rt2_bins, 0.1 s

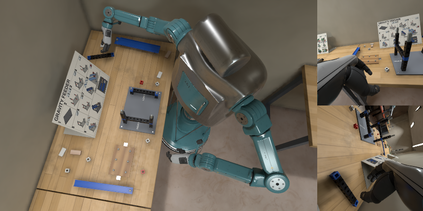R 320 -629 116, 46 -21 -87, 41 91 0, 41, tips 15 18 124, 21 75 125, 4 75 125. L 343 169 146, -13 -47 -87, -96 30 -1, 22, tips 15 -21 124, 16 -73 125, 6 -43 74. Base. Camera 553 238 1282, -24 -27 -93, -82 57 5

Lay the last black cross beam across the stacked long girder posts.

0 128 128 126 128 128 128 146 128 128 128 128 128 128 128 128 128 128 128 125 128 128 128 198 128 128 128 128 128 128 128 128 128 128 128 128
